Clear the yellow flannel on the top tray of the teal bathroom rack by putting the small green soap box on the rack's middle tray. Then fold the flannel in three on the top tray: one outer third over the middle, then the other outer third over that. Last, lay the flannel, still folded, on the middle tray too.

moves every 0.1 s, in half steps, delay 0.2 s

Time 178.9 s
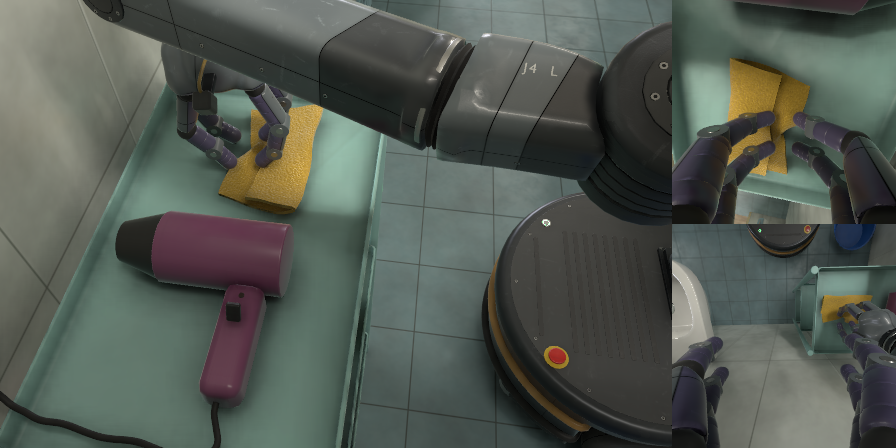C554 R476564431500600500485500401151t522413676i522587676m478587676r478413676e567516486 L468631376510599500401510503022t522520676i522479677m478480677r478520676e550568317

hold
hold
hold
hold
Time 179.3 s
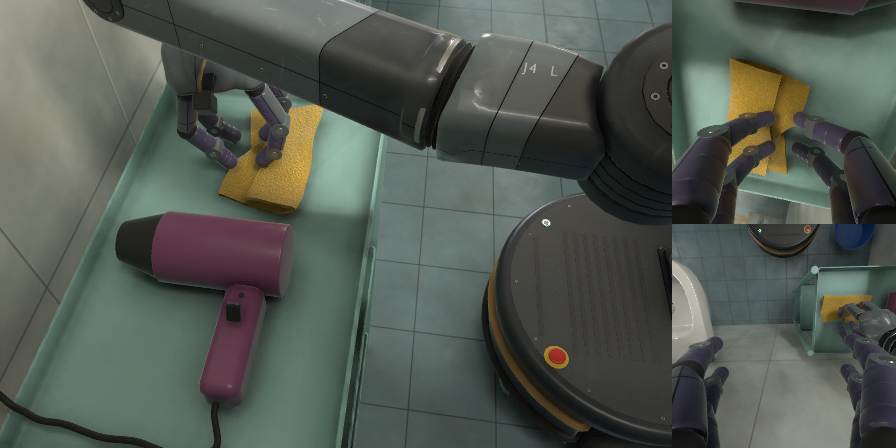C554 R476564431500600500485500401151t522413676i522587676m478587676r478413676e567516486 L468631376510599500401510503022t522520676i522479677m478480677r478520676e550568317

hold
hold
hold
hold
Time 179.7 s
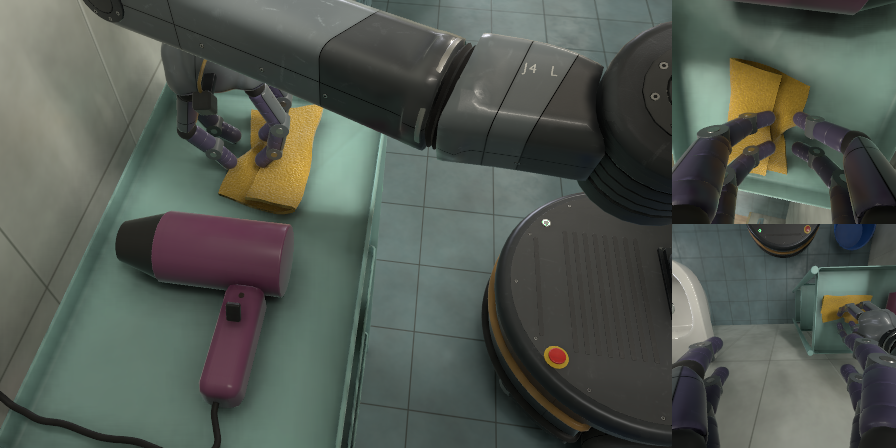C554 R476564431500600500485500401151t522413676i522587676m478587676r478413676e567516486 L468631376510599500401510503022t522520676i522479677m478480677r478520676e550568317

hold
hold
hold
L500490500
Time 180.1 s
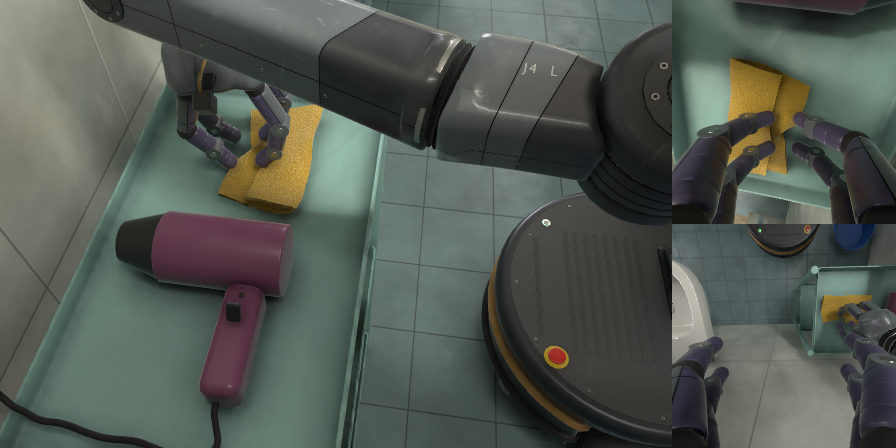C554 R476564431500600500485500401151t522413676i522587676m478587676r478413676e567516486 L468631376510599500401510503022t522520676i522479677m478480677r478520676e550568317

L500480502
L500476502
L502478502
L500486500
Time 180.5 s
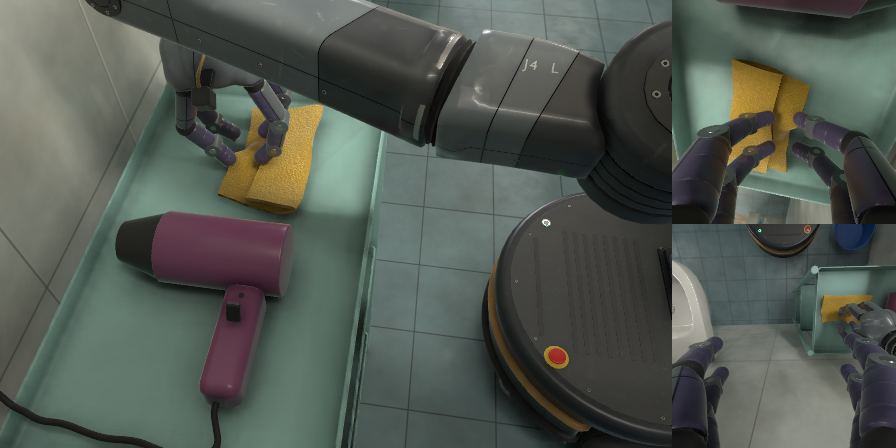C554 R475564431500600500485500401151t522413676i522587676m478587676r478413676e567516486 L468629376510600500401510503022t522520676i522479677m478480677r478520676e550567317

hold
L500500500
hold
hold
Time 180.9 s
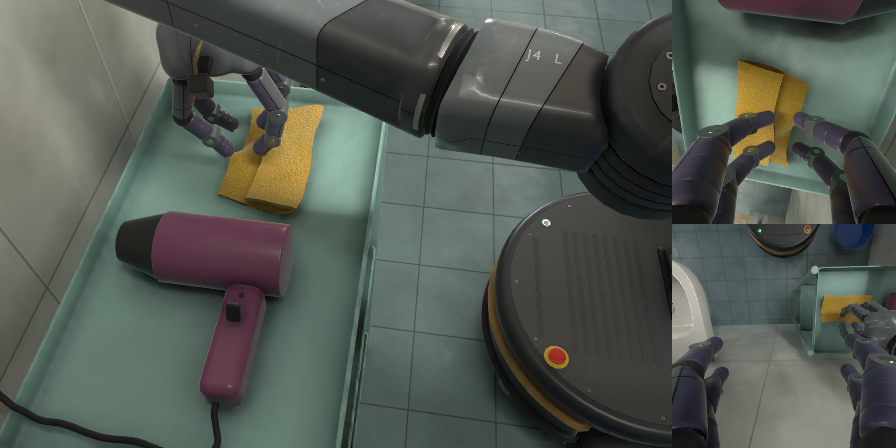C554 R476564431500600500485500401151t522413676i522587676m478587676r478413676e567516486 L468626376510600500401510503022t522520676i522479677m478480677r478520676e549566317

hold
hold
hold
hold
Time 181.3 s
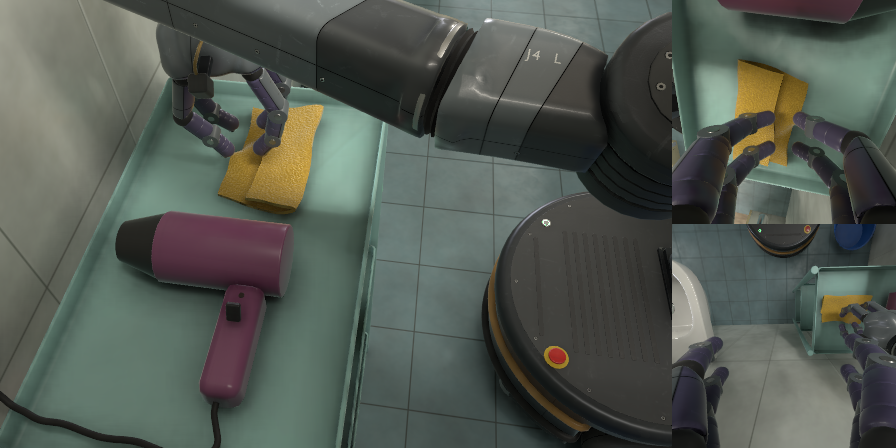C554 R476564431500600500485500401151t522413676i522587676m478587676r478413676e567516486 L468626376510600500401510503022t522520676i522479677m478480677r478520676e549566317

hold
hold
hold
hold
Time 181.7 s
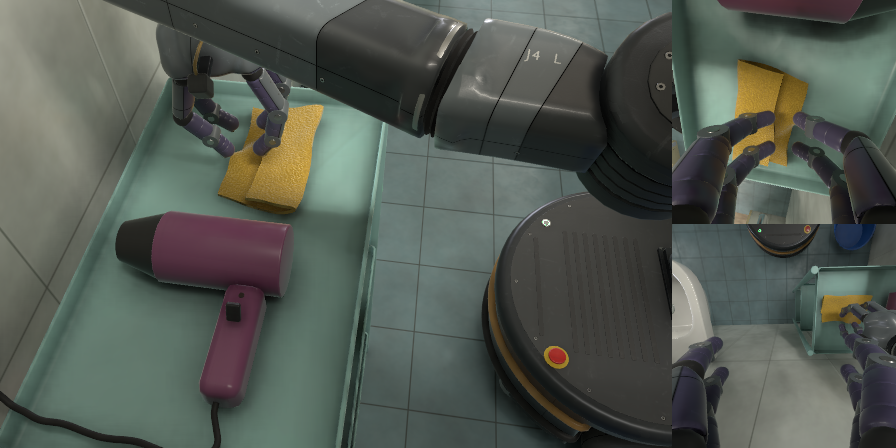C554 R476564431500600500485500401151t522413676i522587676m478587676r478413676e567516486 L468626376510599500401510503022t522520676i522479677m478480677r478520676e549566317

hold
hold
hold
hold
